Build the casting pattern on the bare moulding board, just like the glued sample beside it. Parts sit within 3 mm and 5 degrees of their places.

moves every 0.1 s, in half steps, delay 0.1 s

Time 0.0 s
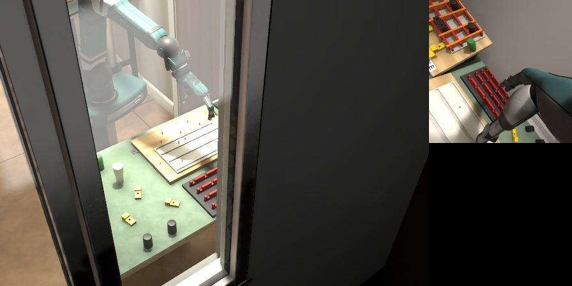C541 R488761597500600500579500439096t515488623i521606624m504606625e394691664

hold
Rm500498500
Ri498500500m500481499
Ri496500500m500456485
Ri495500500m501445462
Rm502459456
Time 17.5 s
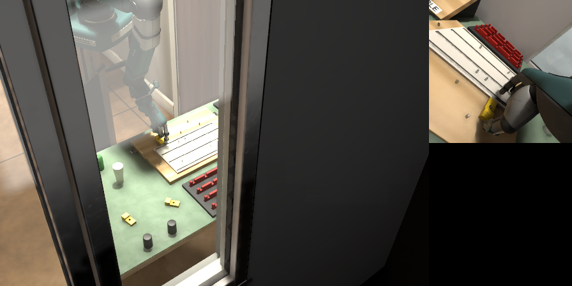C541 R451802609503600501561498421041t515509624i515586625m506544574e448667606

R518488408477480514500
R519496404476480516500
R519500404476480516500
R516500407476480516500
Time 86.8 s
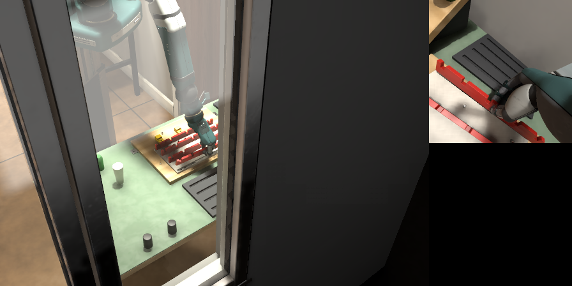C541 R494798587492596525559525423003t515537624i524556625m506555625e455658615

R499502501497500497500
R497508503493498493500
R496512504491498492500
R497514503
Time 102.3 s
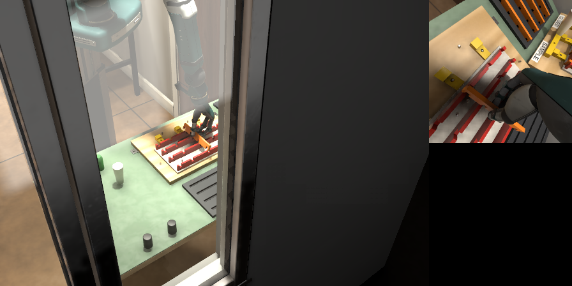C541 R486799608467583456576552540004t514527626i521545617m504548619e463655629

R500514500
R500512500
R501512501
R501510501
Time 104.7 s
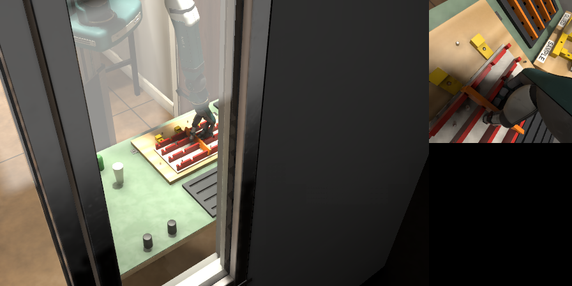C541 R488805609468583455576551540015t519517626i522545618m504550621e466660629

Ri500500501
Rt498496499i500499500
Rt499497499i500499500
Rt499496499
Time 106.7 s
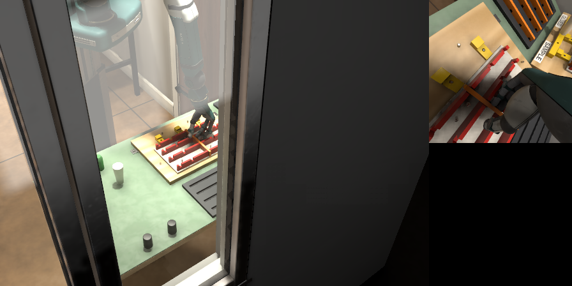C541 R487802609467583455576551540022t514511624i522547620m504550622e464657629

Rt500502500
Ri500501501
Rt500502501
R503498500
R504494501t500501500
R503478503t500499500
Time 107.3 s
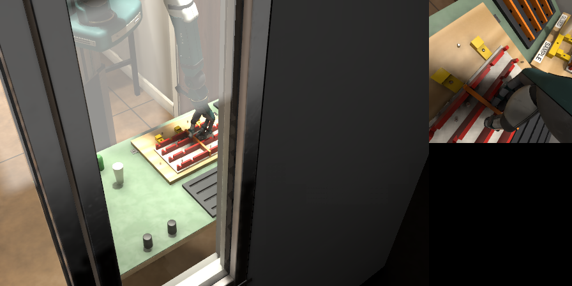C541 R487802609467583455576551540019t515515625i522547622m504550622e464657629

R507464510500498500500t500499500
R530464532501496499500
R551476559501496496500
R567488575503494494500
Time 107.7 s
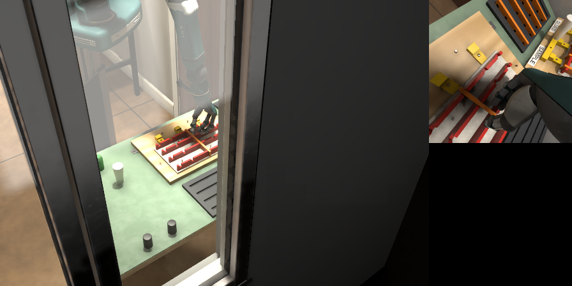C541 R490796612469584455576551541020t515514625i522547622m504550622e464652632

R570496580503494494500
R570498580504496496500
R571500582504496496500
R571500582504498496500
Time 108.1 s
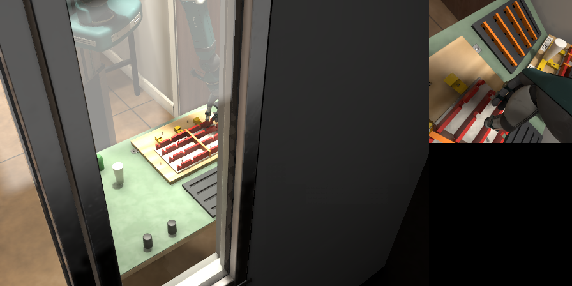C541 R506794630474586456576547545020t515514625i522547622m504550622e471653648

R571500582504498496500
R571498582506498494500
R571500582504500493500
R571500582506502494500
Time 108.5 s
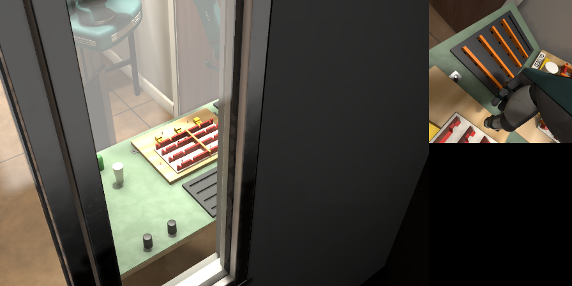C541 R519794645476588458576543548020t515514625i522547622m504550622e474656656

R571500582506502494500
R571498582506502494500
R570498580506502494500
R570500580507504496500
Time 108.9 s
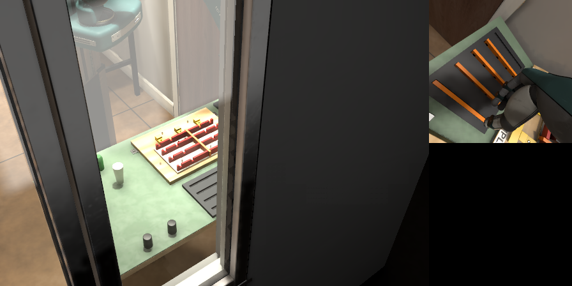C541 R536794664479590463579538548020t515514625i522547622m504550622e477663669

R570504580506504497500
R570512577507504496500
R564522572507504496500
R544536552504504496500
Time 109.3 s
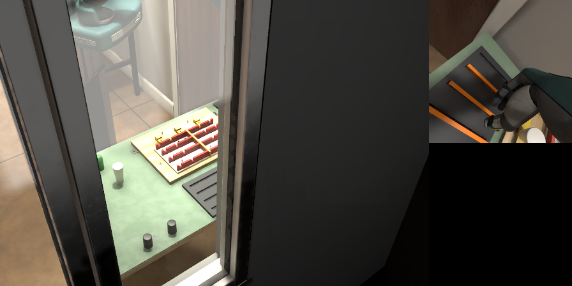C541 R551796680480592467581534548020t515514625i522547622m504550622e479675677

R524542530503502497500
R510530513
hold
hold
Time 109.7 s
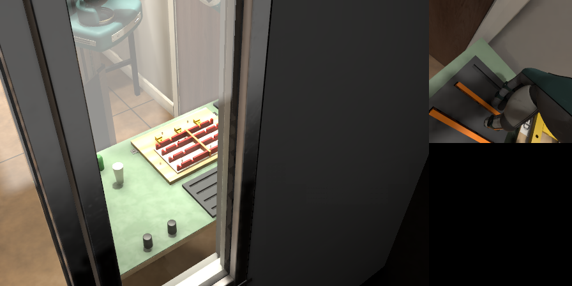C541 R556803686480593469582533547020t515514625i522547622m504550622e480683679

hold
R503522500t500502500i499500500
R504540501
R500542500t500502499
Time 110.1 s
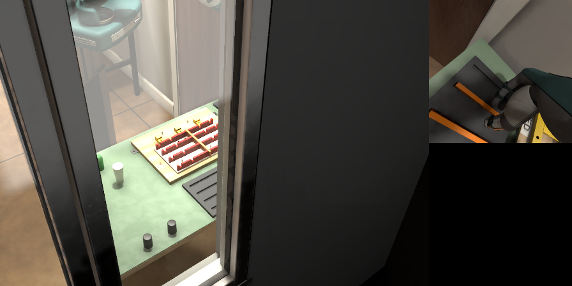C541 R556804686481593469582533547020t515514625i521547622m504550622e480685679

R497528497
R497514497
hold
Ri500501500
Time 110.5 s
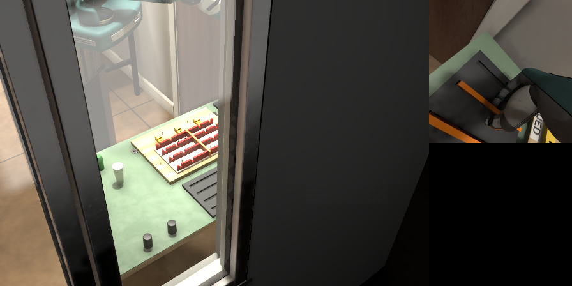C541 R556810686481593469582533547017t515516624i521547621m504550622e480691679

hold
Rt500512500m500496496
Rt500519500i500496496
Ri500495495
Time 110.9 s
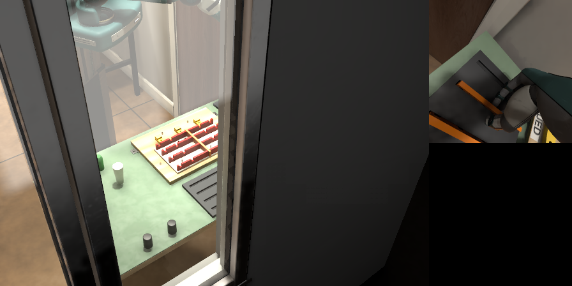C541 R556811686481593469582533547010t515522624i521547621m504548620e480692679

Rt500512500i499494495
Rt501518498i499492493m501497498
Rt502523496i499490492m501496498
Rt503528493i499487490m500495497
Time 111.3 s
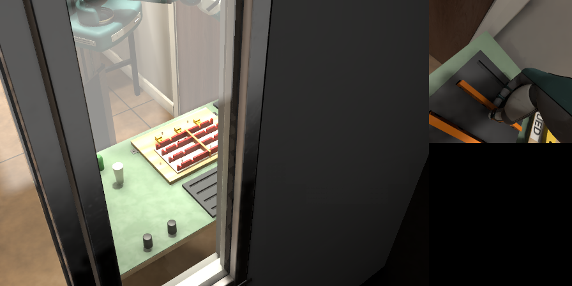C541 R556811686481593469582533547003t514528626i520544617m505548619e480691679

Rt504533489i498485490m500493496
Rt504535486i498486491m500492495
Rt504532487i498486492m501489493
hold
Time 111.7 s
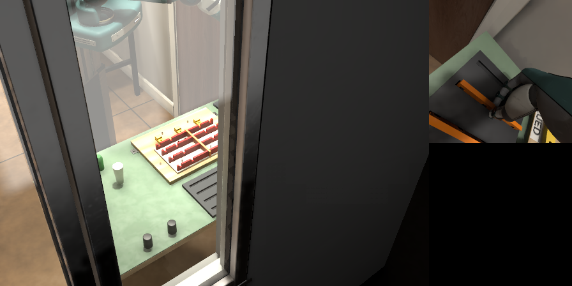C541 R556810686481593469582533547002t514530627i521545617m504549620e480691679

hold
hold
R497482500t501506499i499497498m500498499
R499458499t501508498i500498499m500499499
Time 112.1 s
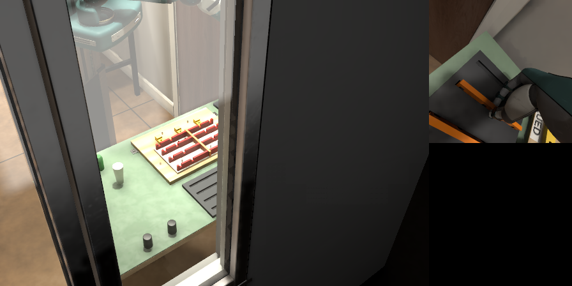C541 R556810686481593469582533547001t514530626i521544618m505548619e480691679

R497426497500502500500t501509498
R497404494501504501500t500510498
R494392492501508501500
R489390486503512503500
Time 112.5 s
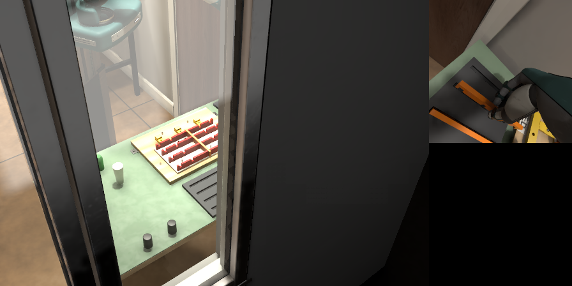C541 R555797686481593470583532546003t514529626i521545618m505548619e480677678

R480392475504520504500
R471400463507528507500
R463422455509534508500
R457450449509540511500
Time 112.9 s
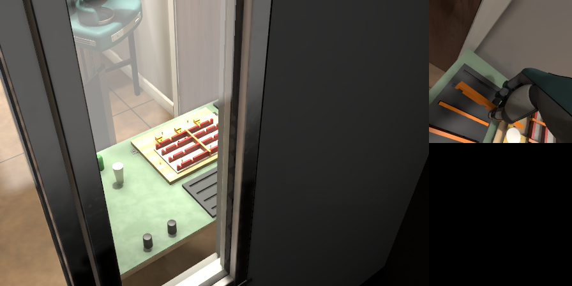C541 R550773680474594477588533533003t514529626i521545618m505549619e473653674

R456476448509542511500
R456490445510542510500
R457498447509542508500
R457500447509542508500
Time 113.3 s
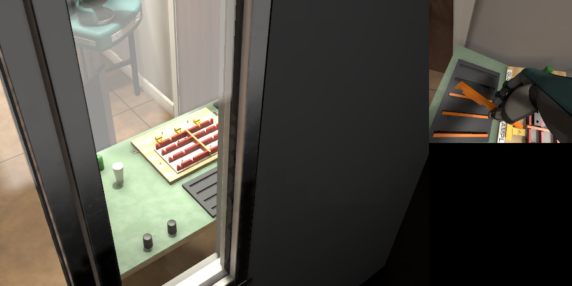C541 R541768671464593491592537511003t514529626i521545618m505549619e471647669

R457500447509544508500
R456500448509544508500
R456500448507542507500
R456500448507542507500
